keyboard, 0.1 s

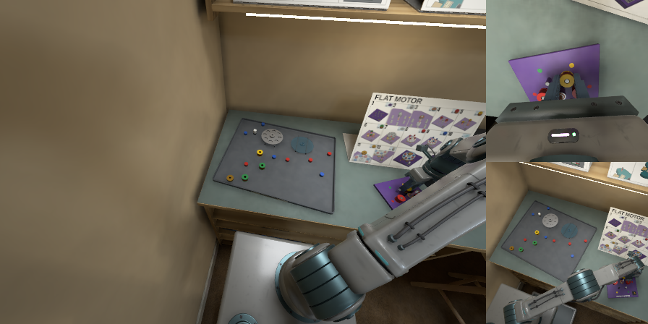R 662 653 358, 0 100 0, 99 0 14, 27. Base. Camera 683, 0 80 60, 100 0 0

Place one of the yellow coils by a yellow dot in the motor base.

> z15
